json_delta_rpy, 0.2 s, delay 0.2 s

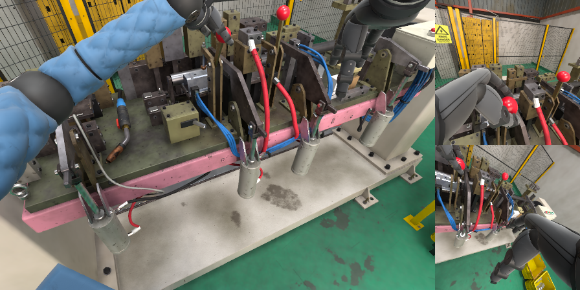R 539 -49 358, 0 0 -100, 100 0 0, 96, tips 17 -13 122, 29 106 124, 6 107 125, -18 107 121. L 723 239 338, 57 -38 -73, -70 -69 -18, 34, tips 16 -6 123, 24 -56 125, 6 -58 124, -13 -40 67. Camera 101 28 553, 68 24 -70, 34 -94 0

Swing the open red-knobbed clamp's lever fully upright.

{"right": {"position": {"x": 0.1, "y": -0.3, "z": -0.1}}, "left": {"position": {"x": 11.3, "y": 11.8, "z": 1.3}, "rotation": {"roll": -0.7, "pitch": 0.9, "yaw": -0.1}, "grip": 0.17, "thumb": {"thumb_x": 0.3, "thumb_y": -3.4, "thumb_z": -0.2}, "index": {"index_x": -0.3, "index_y": 1.2, "index_z": -1.0}, "middle": {"middle_x": 0.0, "middle_y": 1.7, "middle_z": 0.0}}}
